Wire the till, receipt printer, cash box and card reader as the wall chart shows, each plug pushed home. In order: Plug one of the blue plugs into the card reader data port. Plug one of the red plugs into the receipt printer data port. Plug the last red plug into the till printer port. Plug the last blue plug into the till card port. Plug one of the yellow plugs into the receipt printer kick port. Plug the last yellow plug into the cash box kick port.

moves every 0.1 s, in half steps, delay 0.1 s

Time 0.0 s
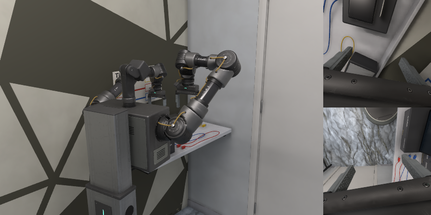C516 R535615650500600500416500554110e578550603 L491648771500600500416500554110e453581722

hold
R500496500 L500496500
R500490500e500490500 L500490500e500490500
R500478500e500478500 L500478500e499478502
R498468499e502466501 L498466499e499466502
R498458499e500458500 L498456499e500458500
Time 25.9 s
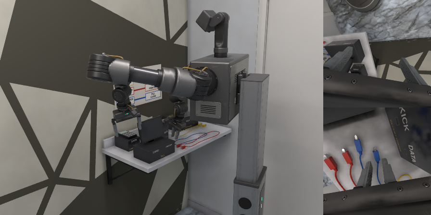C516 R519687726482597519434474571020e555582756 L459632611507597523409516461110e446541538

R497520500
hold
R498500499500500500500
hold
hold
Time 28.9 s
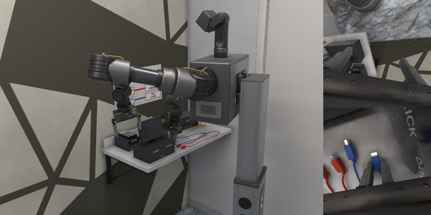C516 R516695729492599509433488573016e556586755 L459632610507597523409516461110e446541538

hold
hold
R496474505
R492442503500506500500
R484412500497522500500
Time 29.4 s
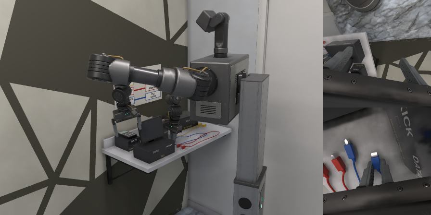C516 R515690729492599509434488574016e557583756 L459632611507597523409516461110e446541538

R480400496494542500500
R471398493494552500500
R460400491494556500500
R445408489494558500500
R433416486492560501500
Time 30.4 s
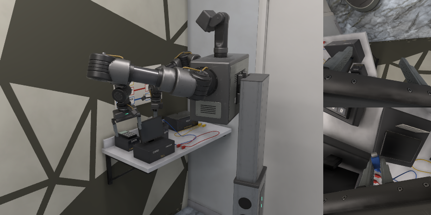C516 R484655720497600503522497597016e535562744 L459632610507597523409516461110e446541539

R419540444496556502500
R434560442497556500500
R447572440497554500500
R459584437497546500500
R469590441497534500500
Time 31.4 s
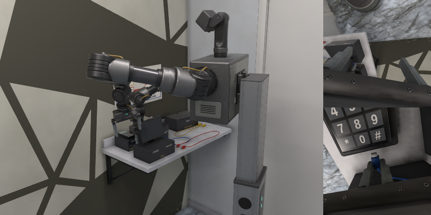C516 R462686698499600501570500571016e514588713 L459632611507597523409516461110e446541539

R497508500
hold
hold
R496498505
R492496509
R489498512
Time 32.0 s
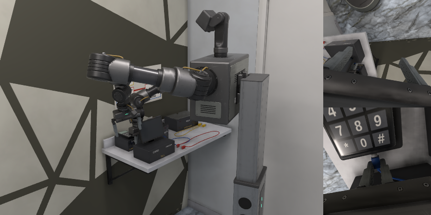C516 R461687698499600501570500571016e513588711 L459632611507597523409516461110e446541539

R492500509
R495502506
hold
R495504506
hold
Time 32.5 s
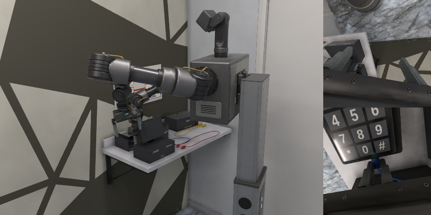C516 R461687699499600501570500571016e513589710 L459632610507597523409516461110e446541538

R492504509
R489502512
R489502512
hold
hold
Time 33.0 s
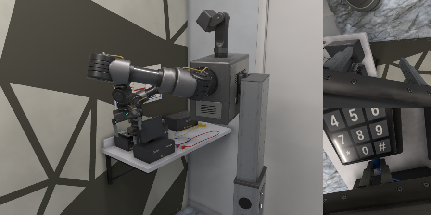C516 R459688700499600501570500572016e513589709 L459632610507597523409516461110e446541538

hold
hold
R495500509
R492500512
R488502514
R488502514
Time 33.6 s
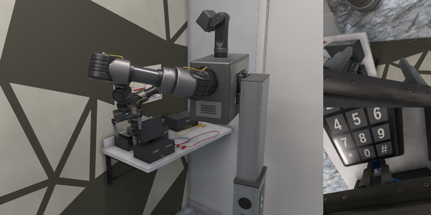C516 R459688701500600500570500572016e512589708 L459632610507597523409516461110e446541539

R489502512
hold
hold
hold
hold
hold
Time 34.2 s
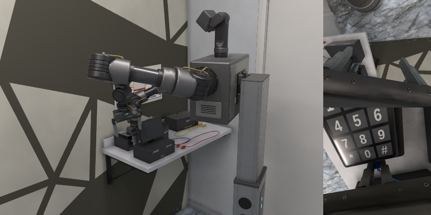C516 R458688701499600501570500572016e512589707 L459632610507597523409516461110e446541539

hold
R493502508
R491502511
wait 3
R499502502
R503500497
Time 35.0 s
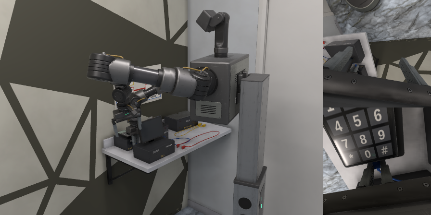C516 R457688702499600501570500571016e511589706 L459632610507597523409516461110e446541539

hold
R504500495
hold
hold
hold
R501500498
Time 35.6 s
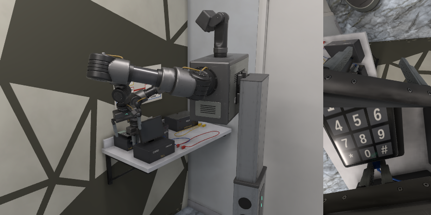C516 R457688702499600502570500571016e512589707 L459632611507597523409516461110e446541539

R497500500
R495502503
R492502506
R488502511
R485502514
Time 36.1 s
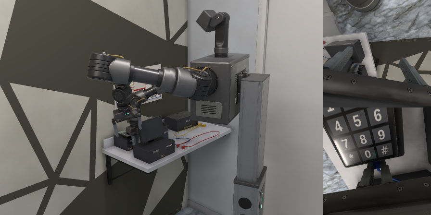C516 R457688702500600501570500571016e511590705 L459632610507597523409515461110e446541538

R484502515
R485502514
R484502515
R483502517
R481502518
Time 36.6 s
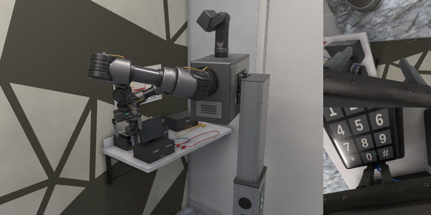C516 R456687703501600500570500572016e510591700 L459632610506597524409515461110e446541538

R480502520
R479502521
R496504505500500500500
hold
hold
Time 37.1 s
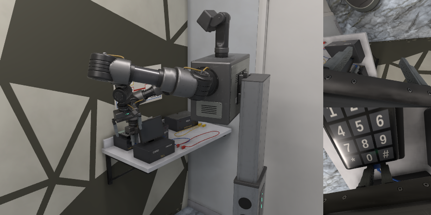C516 R456687703502600499570499572016e509590700 L459632610507597523409516461110e446541539

hold
hold
hold
R495506503
hold
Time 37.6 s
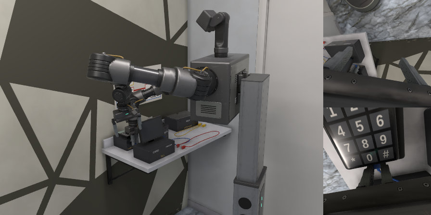C516 R456687703502600499570499572016e509591700 L459632610507597523409516461110e446541539

R496506502
R500504500
hold
hold
hold
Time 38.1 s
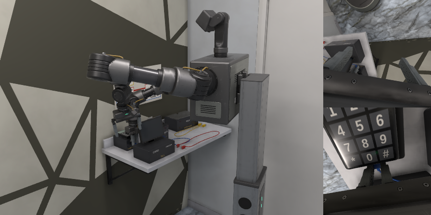C516 R456687703501600500570499572016e510590701 L459632611507597523409516461110e446541539

hold
R500500500
hold
hold
hold
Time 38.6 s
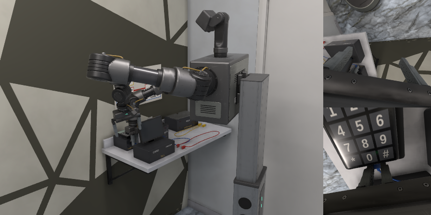C516 R456687703501600499570499572016e510590702 L459632611507597523409516461110e446541539

R500500500500500500515
R500500500500500500510
hold
hold
hold
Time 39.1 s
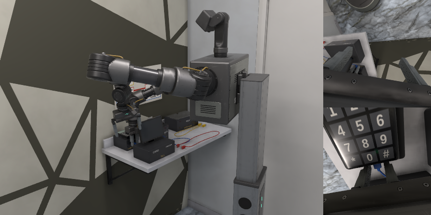C516 R456687703501600499570499572026e510590701 L459632611507597523409516461110e446541538

hold
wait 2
R500490497
R501478496
R503454497
R505432497
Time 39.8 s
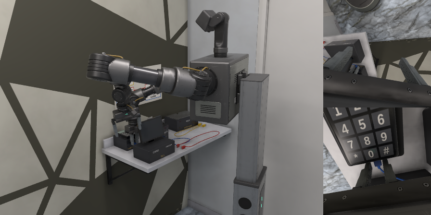C516 R456683702501600499570499572026e510587705 L459632611507597523409516461110e446541539

R505412497
R511404499500498500500e509428550
R527408521500488503500e525420575
R547420544502476504500
R569442558503462508500
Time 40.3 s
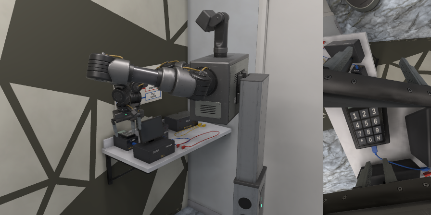C516 R461661705499600501564500577026e516569722 L458632610507597523409516461110e446541538

R582458561505448512500
R593472561508440515500
R599480558509440514500
R604492549514440512500
R602504539515440510500
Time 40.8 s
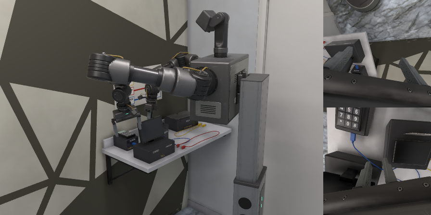C516 R485654719485599506520497598026e540561748 L459632611507597523409516461110e446541538

R602518523515442510500
R603532513516442512500
R598546498519442512500
R590556489520442510500
R582564476522444509500
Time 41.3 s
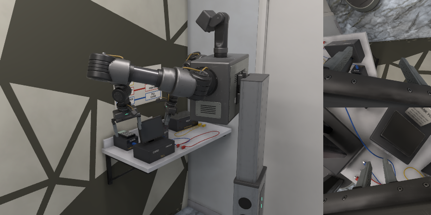C516 R510663721472595511470481593026e559568759 L459632611507597523409516461110e446541538

R577572467525444508500
R568576459523448507500
R555574458520456507500
R538566466512474505500
R527558476
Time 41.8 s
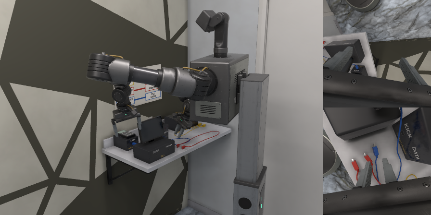C516 R525681711462591514438463570026e568588759 L459632611507597523409516461110e446541538

R512534486
R504512493500500500500
hold
hold
hold
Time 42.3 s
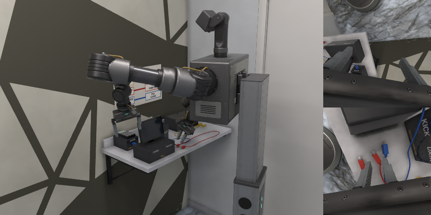C516 R526685709462591514438463569026e569593758 L459632611507597523409516461110e446541538

R497506500502492494494
R496514502505482486500
R493518505506476481500
R495518506507476480500e457486486
R498520506507476480500e458490484
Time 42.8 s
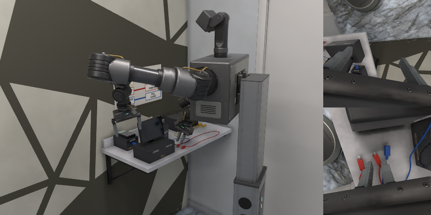C516 R525688710470595513425469558020e562591756 L459632611507597523409516461110e446541539

R499518504507478483500e461494484
R500512503505486488500
hold
hold
hold
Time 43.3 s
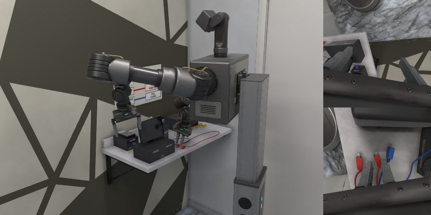C516 R525691711477597513417474549020e557590754 L459632611507597523409516461110e446541539

R503508500
R503516500
R504514501
R502506501
R497506503498500499500
R493504505
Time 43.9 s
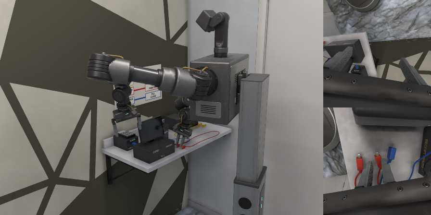C516 R525692711477596513417473549020e558591754 L459632610507597523409516461110e446541538

R490504505
R490506505
R492510503
R496512502
R500512500
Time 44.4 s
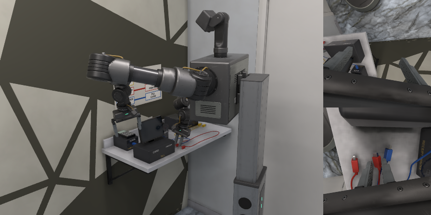C516 R523693712477596513417474549020e557591754 L459632611507597523409516461110e446541539

R499514502497500497496
R499516502492500485500
R500518500486500474480
R500520500487500475500
R500522500
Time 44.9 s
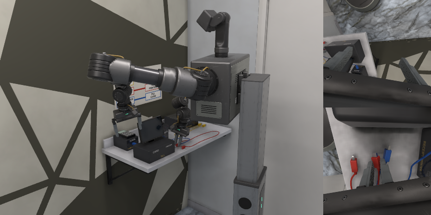C516 R523692712485599508415483550013e555588754 L459632610506597524409515461110e446541539

hold
hold
hold
hold
hold
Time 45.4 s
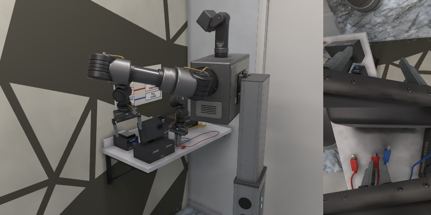C516 R522692712488599507415486550011e555588754 L459632610507597524409516461110e446541539

hold
hold
hold
hold
hold
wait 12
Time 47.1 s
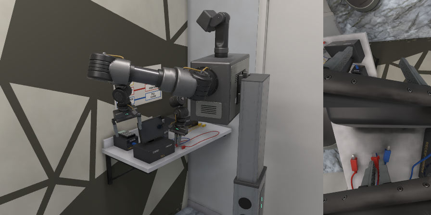C516 R522692712488599507415486550011e555588754 L459632610507597524409516461110e446541539

hold
hold
hold
hold
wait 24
R502508501497500497516
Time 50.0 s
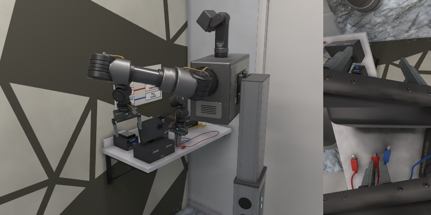C516 R523692712488599507415486550010e555588754 L459632610507597524409516461110e446541538

R502494501
R503480500
R505466497
R507456498
R506456502
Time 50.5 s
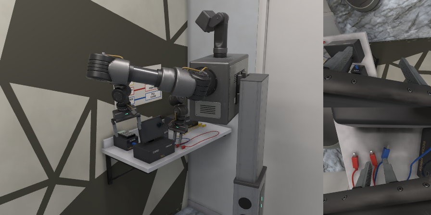C516 R523687712489599505414488550026e555584755 L458632611507597523409516461110e446541538

R503472503
hold
hold
hold
hold
